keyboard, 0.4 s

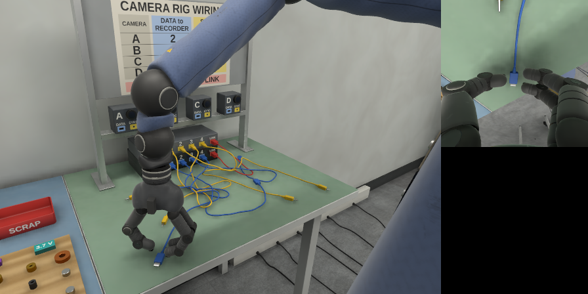R -130 473 528, 0 100 -7, 99 0 -10, 27, tips 0 -26 158, 15 24 160, -15 24 160. Base. Camera 1296, 1 38 93, 100 -2 0

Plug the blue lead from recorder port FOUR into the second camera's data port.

> f19 w1
